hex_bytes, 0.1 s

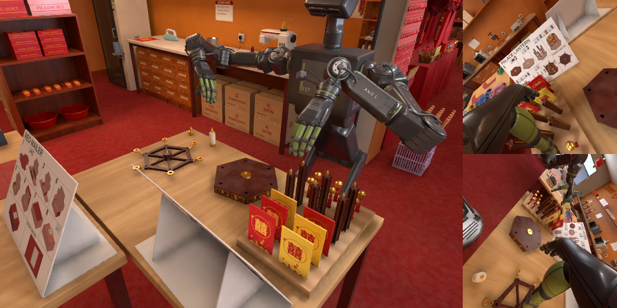R -109 393 1154, -18 97 -14, 60 -1 -80, 96, tips 15 -12 123, 21 106 124, 4 106 125, -13 107 122, -28 104 102. L 214 404 760, 0 100 0, 68 0 73, 96, tips 15 12 123, 21 -106 124, 4 -106 125, -13 -107 122, -28 -104 102. Base. Camera 626, 0 50 87, 100 0 0

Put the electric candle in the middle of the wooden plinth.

8757AC7D080C8978350008008008008008008008008008008008008008008008008048007FF800800800000800800800800800800800800800800800800800800800800800800
